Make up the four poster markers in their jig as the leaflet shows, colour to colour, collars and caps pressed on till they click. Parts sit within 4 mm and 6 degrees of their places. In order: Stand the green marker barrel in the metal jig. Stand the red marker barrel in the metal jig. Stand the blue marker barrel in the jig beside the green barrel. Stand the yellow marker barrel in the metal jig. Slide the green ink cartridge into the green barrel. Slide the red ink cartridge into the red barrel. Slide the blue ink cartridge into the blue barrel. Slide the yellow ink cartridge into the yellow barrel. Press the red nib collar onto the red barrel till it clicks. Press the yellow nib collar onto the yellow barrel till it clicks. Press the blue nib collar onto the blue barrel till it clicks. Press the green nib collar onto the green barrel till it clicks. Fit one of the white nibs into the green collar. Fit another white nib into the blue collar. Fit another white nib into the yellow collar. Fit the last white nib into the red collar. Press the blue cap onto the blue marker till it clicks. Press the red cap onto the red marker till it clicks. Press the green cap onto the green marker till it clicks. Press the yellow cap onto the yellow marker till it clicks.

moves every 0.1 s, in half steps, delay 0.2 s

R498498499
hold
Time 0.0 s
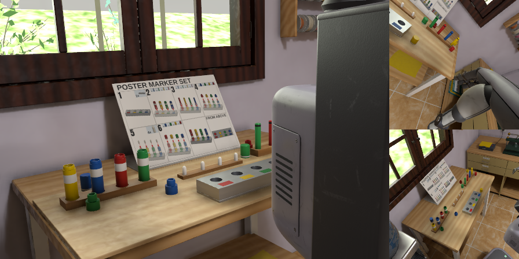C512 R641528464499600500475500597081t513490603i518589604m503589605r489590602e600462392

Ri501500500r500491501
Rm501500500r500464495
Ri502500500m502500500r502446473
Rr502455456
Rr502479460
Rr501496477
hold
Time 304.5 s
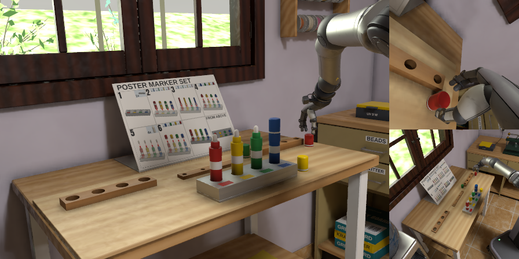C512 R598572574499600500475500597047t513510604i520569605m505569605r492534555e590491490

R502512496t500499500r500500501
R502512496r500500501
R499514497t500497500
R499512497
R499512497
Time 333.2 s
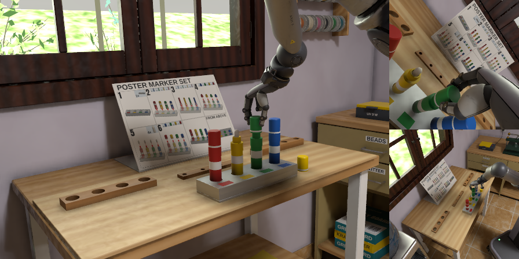C512 R539546490497600500438498579022t513522604i520557605m505556605r492536547e541448427

R502504496i498483494
hold
R501504498
R501504498
R500504496
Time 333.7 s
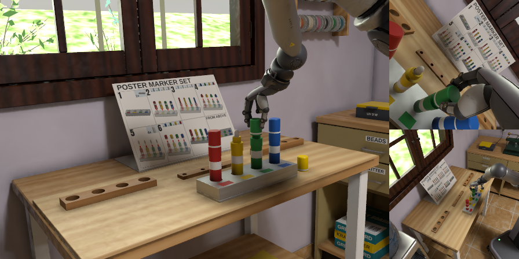C512 R539548490497600500438498579022t513522604i521557605m505556605r492536547e540449427

R500504496
R499504497
R499504497
R499504497
R499504497
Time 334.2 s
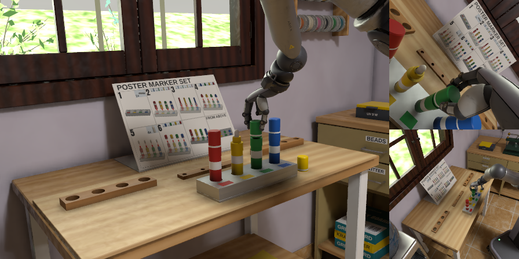C512 R539549490497600500438498579022t513522604i521557605m505556605r492536547e539451428

R501504498e500502509
R501506498e500502509
hold
R501508498
R499508497
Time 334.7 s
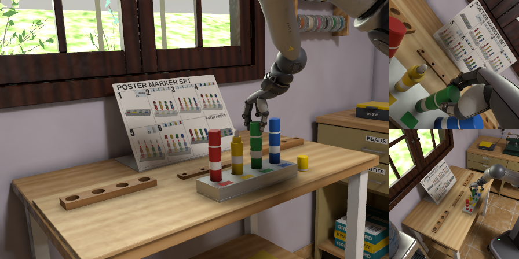C512 R539550490497600500438498579022t512522604i521557605m505556605r492536547e538451428

R499510497
R499510497t505527489i497483494
R501498498
hold
hold
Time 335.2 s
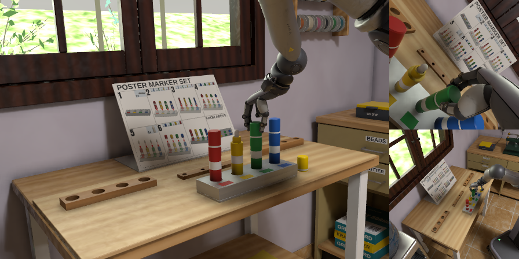C512 R539550490497600501438498579022t513522604i521556605m505556605r492536547e538452429

R499500497
hold
hold
hold
hold
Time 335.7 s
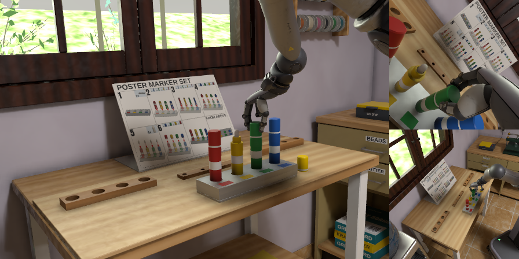C512 R539550490497600500438498579022t514521604i520556605m505555605r492536547e538451428

R501498498
R501496498
R501494498
R498492499
R501492498
R501494498t502528490i497483494m500489496
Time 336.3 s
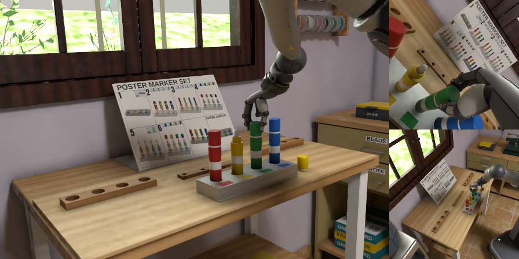C512 R539550490497600500438498579022t514521604i520556605m505555605r492536547e539451428

R501496498
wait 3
R501500498
R501502498
R501504498
hold
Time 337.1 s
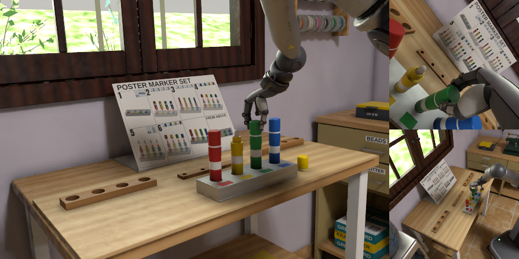C512 R539549490497600500438498579022t514521605i519557605m505555605r492536547e539450428

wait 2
Rt501522493i498487496m500492497
Rt500508498i499496499m500497499
Rt500499500i500501500m500501500
Rt500498500i500502500m500502500
Rt500497500i500503500m500503500
Rt500496500i500504500m500504500
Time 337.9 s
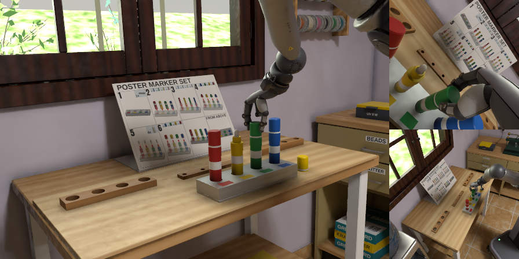C512 R539550490497600500438498579024t513520605i519558605m505556605r492536547e538451428

Rt500489500i500511500m500512500r500499504
Rt500491500i501509500
Rr500500505
Rr500499505
R502500496
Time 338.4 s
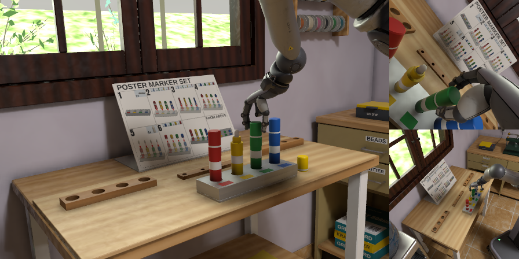C512 R539550490497600500438498579044t513511605i519567605m505567605r492535550e538451428

Rt499500500r500499503
hold
R501498498
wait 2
R501486498
R502470496
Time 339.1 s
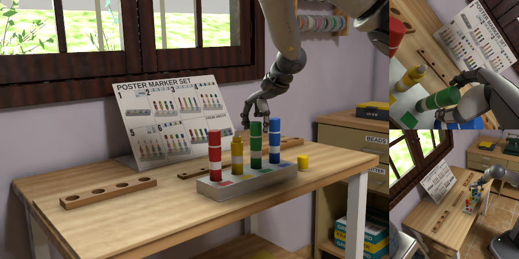C512 R539550490497600500438498579048t512509605i520569605m505570605r492534555e538451428

R503452499
R506442501
R526444511t501505500i500497500m500498500
R550454521t501500500i500499500m501500500e545458521
R571472533t500505500i500497500m500497500
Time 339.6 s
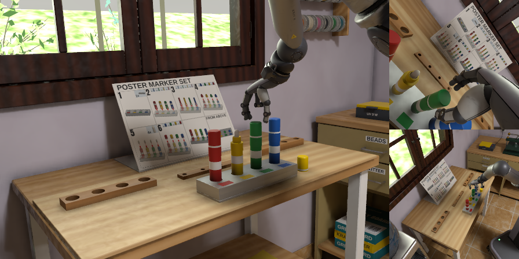C512 R540542490497600500438498579048t512509605i520569605m505570605r492534555e543445426

R584490537498502499500t500499500i500501500m501500500
R590500540
R590504540501502498500m500501500
R591504538501502498500
R589508537
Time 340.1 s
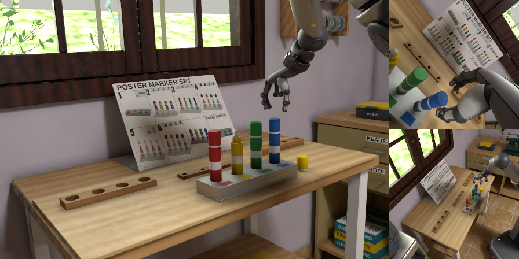C512 R556538498497600500439499579045t513511605i520568605m506568605r492534555e550440435

R583524535501502498500
R572542531501502498500
R549566523
R524582515499502497500
R508590506
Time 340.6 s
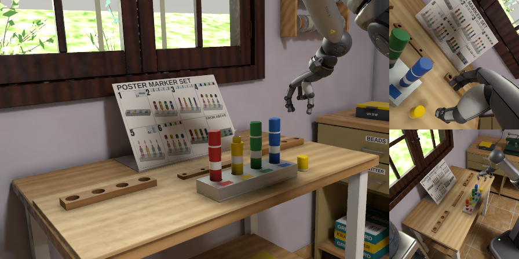C512 R573543506498600500440499580046t513510605i520568605m505569605r492534555e555444452

R502588501501502498500
R501582498e512554554
R502574496e513548548
R501562498e514542539
R499550497e511536531
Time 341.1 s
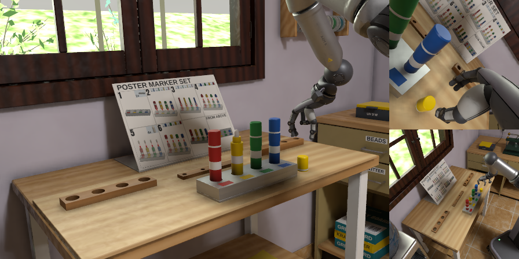C512 R575562508499600500441500580046t513510605i520568605m505569605r492534555e557456467

R499536497
R501526498
hold
hold
hold
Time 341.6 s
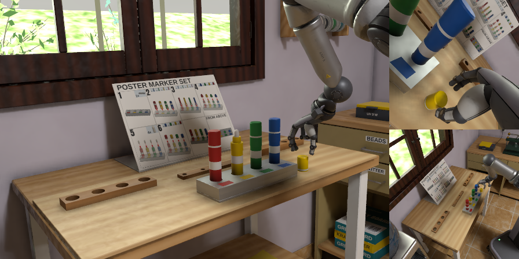C512 R575572508499600500441500581046t513510605i520568605m505569605r492534555e559463474

hold
R500508496t500501500i500499500m500499500
R500518496
R500530496
R499534497
R499530497
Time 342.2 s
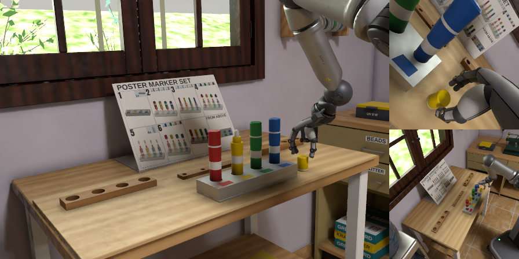C512 R575574508499600500441500581045t513511605i520568605m505568605r492534555e560465475

R500522496
R500512496
hold
hold
hold
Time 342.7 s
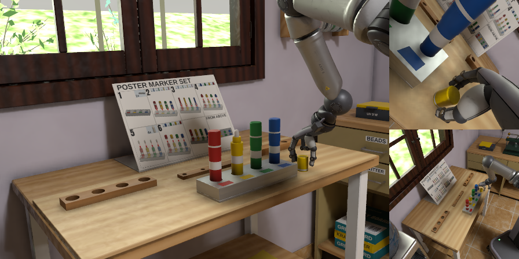C512 R575580508499600500441500581044t513511605i520568605m505568605r492534555e561470478

Rt500504500i500496500m500496500
Rt500505500i500495500m500495500
Ri500495500m500495500
Rt500504500i500495500m500495500
Rt500504500i500495500m500495500
Rt500504500i500495500m500495500
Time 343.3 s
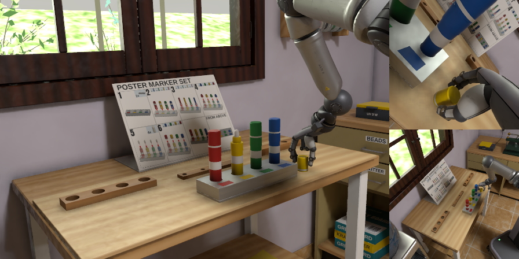C512 R575580507499600500441500581035t513515605i520563605m505563605r492534555e561470478

Rt500505500i500495500m500495500
Rt500505500i500494500m500495500
Rt500500499i500499500m500495500
Rt500507498i499496499m500498499
Rt501519495i498492497m500494497r500500498
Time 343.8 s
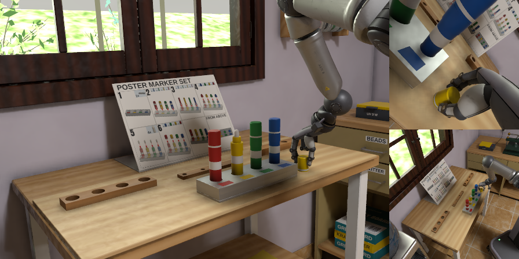C512 R575580508499600500441500581026t513519605i520557606m505557605r492534555e561470478

Rt502527491i498488496m500491495
Rt502521494i499490497m500492497r500500497
Rm499491497
Rr500500498
R501494498i498489497r500500498
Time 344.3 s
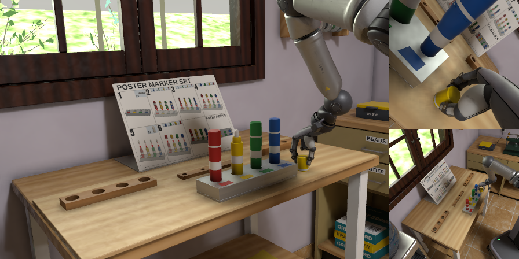C512 R575580507499600500441500581023t512521604i520557605m506556605r492534553e561470478

R501484498
R501470498t503521494r500500498
R496456498m500490496r500500498
R496442498t503522493i498488496e488456471
R496426500r500501498e486444461
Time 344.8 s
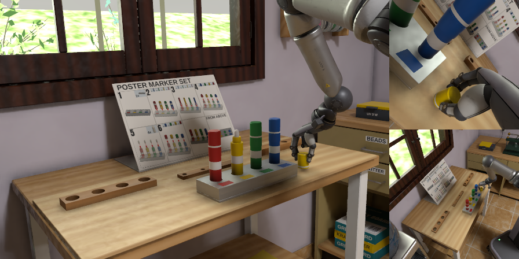C512 R575577508499600500441500581023t513521604i520557605m504556605r492534550e561468477

R498414499t502523493i498487496e487436452
R502404496t502523492m501489496e487432443
R503398495t502524492r500501499e490430438
R502394496e494432434
R497394496500498500500t502527490i498485495m500488495r500501499e497434428
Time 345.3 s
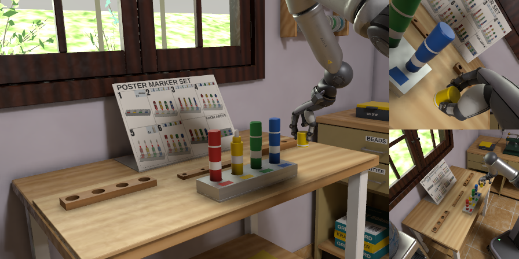C512 R575560508499600500441500581023t513521604i520557605m505556605r492535548e557457468

R488396494500496500500
R470406484500494500500
R448424470500494500500m499487494
R427448459500492500500
R413472455500492500500
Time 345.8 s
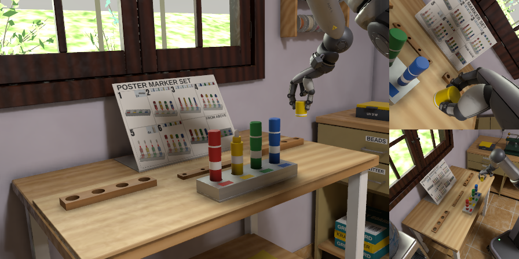C512 R572538506499600500439499579022t513521604i521556605m505556605r492536547e556442451

R406488451498492499500
R402496451498494499500
R401500448500494500500
R403502449500492500500
R407500449
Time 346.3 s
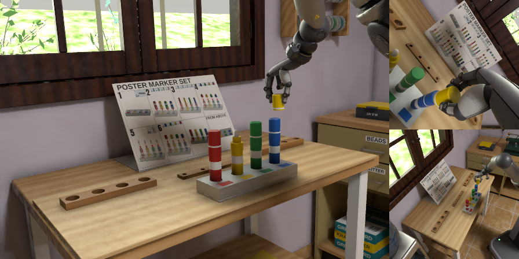C512 R553533496500600500435500576022t513521604i521556605m504556605r492536547e551439432

R413498450500494500500
R421498452500494500500
R428498453502494501500
R437504460
R451514468499496502500
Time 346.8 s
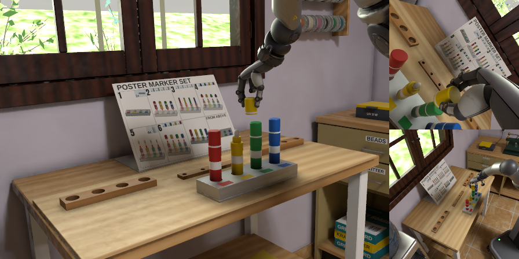C512 R534533485500600500431500573022t513521604i521556605m504556605r492536547e548440417

R466526478
R481532488
R492532494
R498526495
R500516496
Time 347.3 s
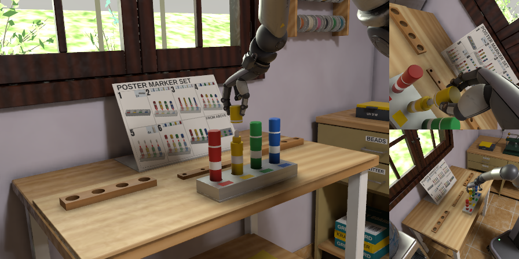C512 R525538480500600500430500571022t513521604i521556605m504556605r492536547e545444411

hold
hold
hold
R501500498
R501504498504500502500
R504508497505500503500
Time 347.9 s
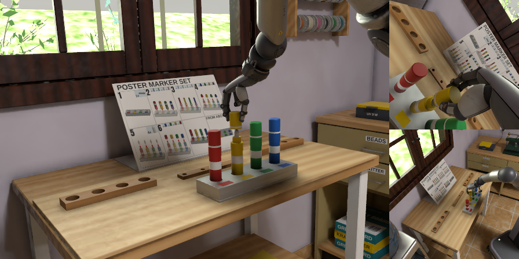C512 R525541480499600499430500571022t513521604i521556605m504556605r492536547e542447411

R504510497
R504510497
R502510496
R502512496
R499512497
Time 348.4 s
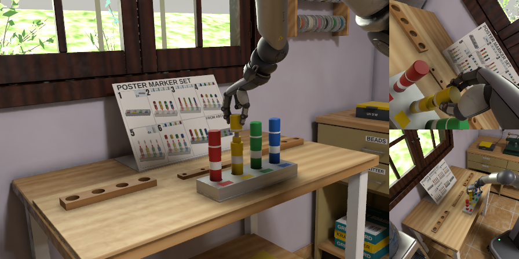C512 R525543480498600502430498571022t513521604i521556605m504556605r492536547e540450410

R501514498
R499514497
R501514498
R501512498
R501508498
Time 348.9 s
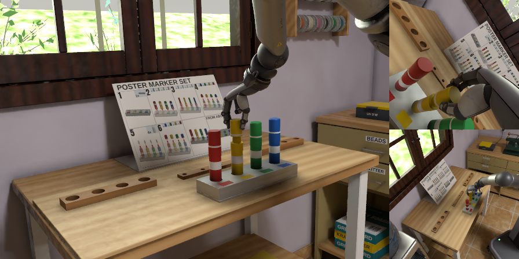C512 R525546480498600502430498571022t513521604i521556605m504556605r492536547e538453410

R501506498
R503504499
R503504499
R503504499
R501504498
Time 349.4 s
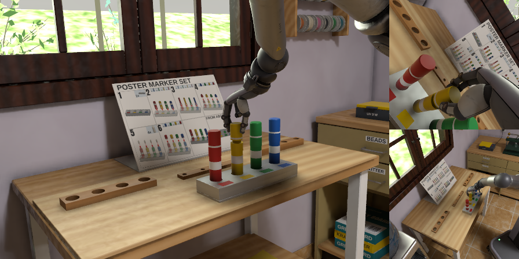C512 R525548480498600502430498571022t513521604i521556605m504556605r492536547e536455411

R501504498
R502504496
R502506496
R501504498
R500504500
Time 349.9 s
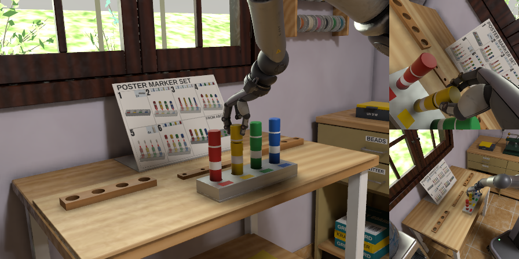C512 R525550480498600502430498571022t513521604i521556605m504556605r492536547e535456411

R500504500
R500506500
R500506500
R500508500i497484495
hold
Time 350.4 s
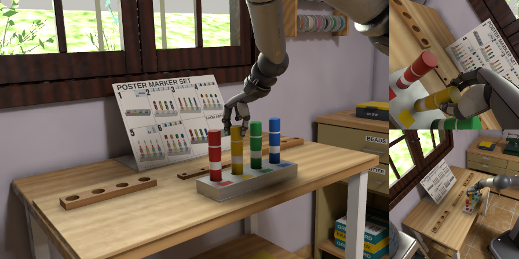C512 R525550480498600502430497571022t513521604i521556605m504556605r492536547e535457411

R501510498
R500500500
hold
R500500500
hold
hold
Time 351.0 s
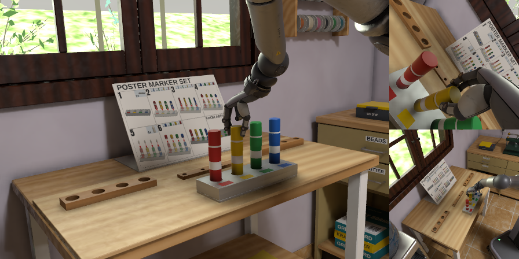C512 R525550480498600502430497571022t513521604i520556605m504555605r492536547e534457412

hold
R501500498
R501498498
R501496498
R501494498
R501492498
R502490496
hold
R502494496
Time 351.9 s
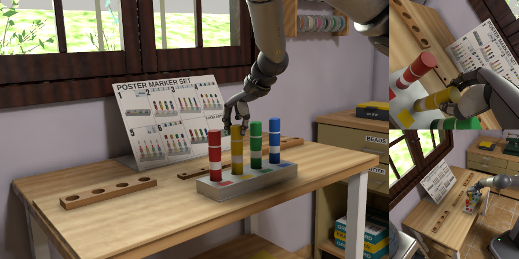C512 R525550480498600502430498571022t513521604i520556605m504555605r492536547e535457411

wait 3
R502500496
R502502496
R502504496
R503504499
R501504498
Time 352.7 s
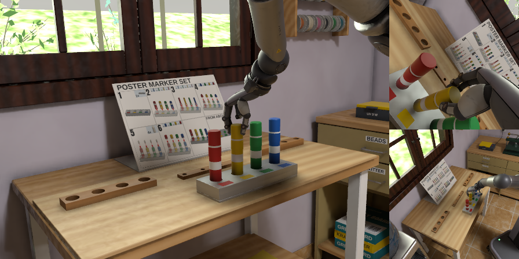C512 R525549480498600502430498571022t513521604i520556605m504555605r492536547e535456411

R501502498
hold
R501500498
hold
Rt501527490i497484494m501488495
hold
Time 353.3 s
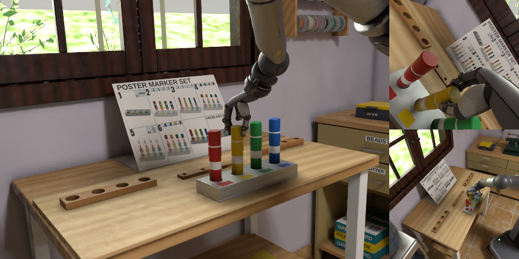C512 R526550480498600502430497571022t513521604i520556605m504555605r492536547e535457411

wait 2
Rt502521493i498488496m500491496
Rt501507499i499496499m500497499
Rt500499500i500501500m500501500
Rt500498500i500502500m500502500
Rt500497500i500503500m500503500
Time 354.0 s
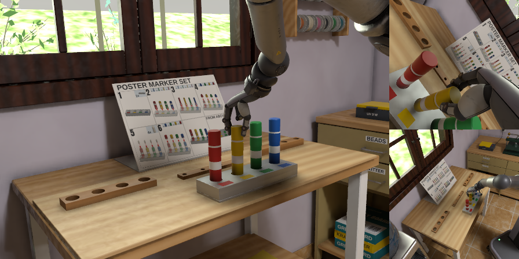C512 R526550480498600502430498571023t512521604i520556605m505556605r492536547e535457411

Rt500496500i500504500m500504500
Rt501488500i500512500m500512500r500499504
Rt501491500i500510500m500510500
Rr500500505
Rr500499505
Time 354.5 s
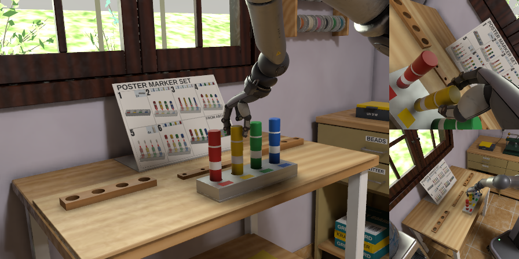C512 R526550480498600502430498571035t512515605i520562605m505562605r492536547e534457411

hold
Rr500499503
hold
Rt500501500
hold
hold
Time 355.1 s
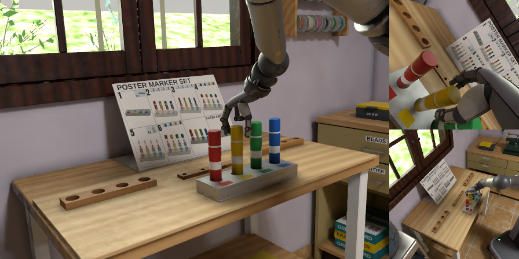C512 R526550480498600502430498571048t512509604i520570605m505569605r492534555e534457411

R499488497
R499474497
R500454500
R502438501
R502422501
R506412501t500496500i500504500m500504500e573416498
R524416506t500487500i500513500m500513500e580416506
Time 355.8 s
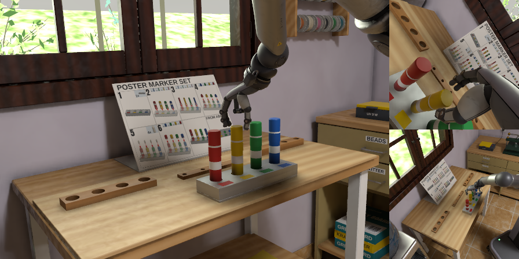C512 R525544480498600502430497571048t512509604i520570605m505569605r492534555e538452410

R549428514500504500500t500484500i500515500m500516500
R574450523500506500500
R592470528498510499500
R599484527498512499500
R601488523499514497500
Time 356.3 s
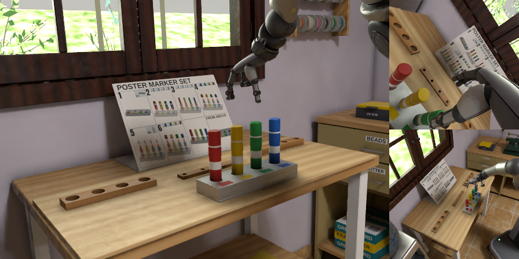C512 R530529482498600502431497572074t512496605i520583606m505583605r492534555e553436411

R596490523499514497500
R593488526499514497500
R592488528498514499500
R592488528500514500500e514492541
R591490525500514500500e500502538
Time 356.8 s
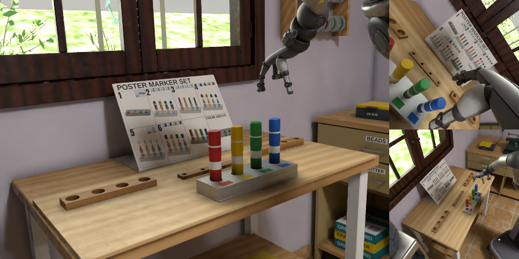C512 R553525489499600501438499579080t512493604i520585605m505586605r492534555e559432419

R586490525501512498500e501504541
R578492523499512497500
R569492523499510497500
R560494520500508500500
R548494516500506500500e503504533
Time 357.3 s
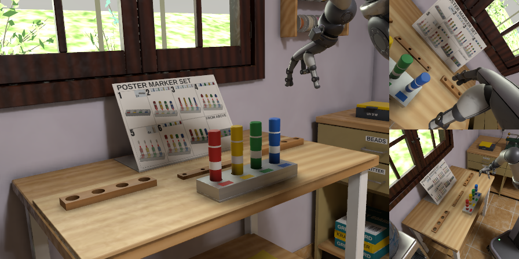C512 R570523495499600500445499584080t512493604i520585605m505586605r492534555e562431428

R537496511501506498500e488512528
R526496507e481514519
R514496503e489510512
R507496499500502500500
hold
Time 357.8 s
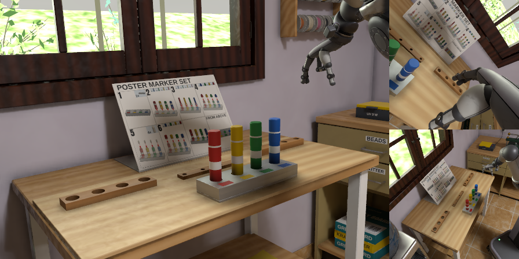C512 R582522500500600500450500587080t512493604i520585605m505586605r492534555e562431435

hold
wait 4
R498500499
hold
hold
R499498497
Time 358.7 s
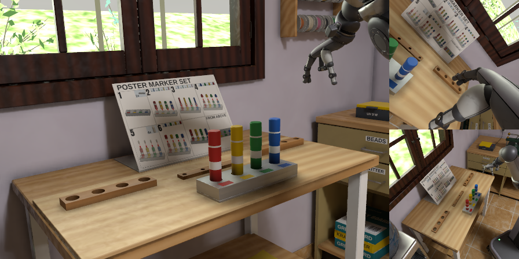C512 R583522500500600500451500587080t512493604i520585605m505586605r492534555e562432435

hold
R499498497
hold
hold
hold
